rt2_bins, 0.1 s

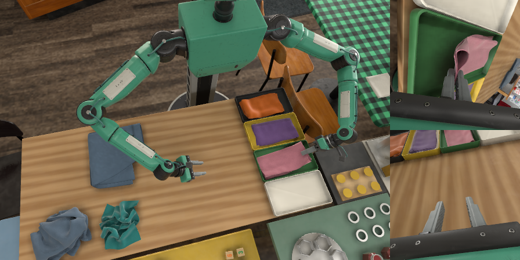R 529 -187 90, 0 82 -58, 100 0 0, 40. L 566 335 60, 0 -69 -72, 4 -72 69, 4. Base. Camera 846 -340 1293, -39 13 -91, 24 97 3

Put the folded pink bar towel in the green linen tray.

0 128 128 128 128 128 128 162 128 131 125 126 129 128 246 128 128 128
